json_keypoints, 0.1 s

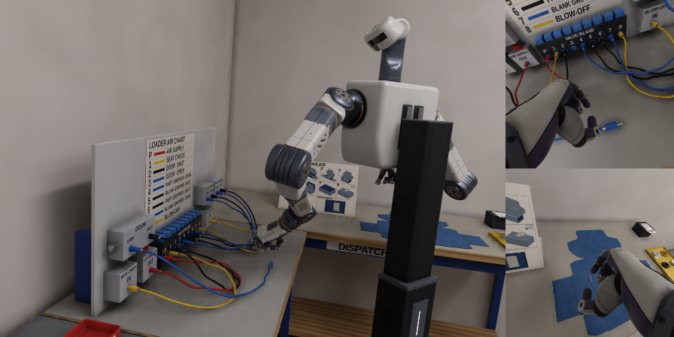R 384 -459 226, 36 4 -93, 10 -99 0, 19, tips 17 23 106, 17 70 107, 6 44 75, -10 40 66, -21 39 59. L 229 321 71, 28 -21 -93, -60 -80 0, 8, tips 18 -30 107, 18 -64 108, 7 -43 74, -10 -41 66, -21 -39 60. Base. Camera -836 1130 574, 81 -56 -16, -55 -83 7
{"right": {"points": [341.2, -463.1, 338.2, 382.3, -439.4, 226.3, 386.3, -478.0, 226.3], "thumb": [17.1, 23.3, 105.8], "index": [17.3, 70.4, 107.4], "middle": [6.4, 43.8, 74.5], "ring": [-9.8, 40.5, 66.1], "little": [-21.4, 38.8, 59.2]}, "left": {"points": [194.8, 346.7, 183.4, 220.4, 309.6, 71.3, 237.3, 332.4, 71.2], "thumb": [18.1, -30.1, 106.6], "index": [17.6, -63.6, 108.2], "middle": [6.6, -43.3, 74.5], "ring": [-9.9, -40.5, 65.8], "little": [-21.3, -39.1, 59.6]}, "base": [0.0, 0.0, 0.000]}

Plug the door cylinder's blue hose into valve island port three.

{"right": {"points": [341.5, -463.1, 338.5, 382.6, -439.4, 226.6, 386.6, -478.2, 226.6], "thumb": [17.0, 23.3, 105.8], "middle": [6.4, 43.8, 73.8], "ring": [-9.8, 40.5, 66.3], "little": [-21.1, 38.8, 59.1]}, "left": {"points": [192.0, 329.0, 145.7, 213.7, 288.9, 33.8, 233.2, 309.7, 33.8], "thumb": [18.0, -30.2, 106.6], "index": [17.3, -63.8, 108.0], "middle": [6.6, -43.3, 74.6], "ring": [-10.0, -40.5, 65.9], "little": [-21.0, -39.1, 59.6]}}
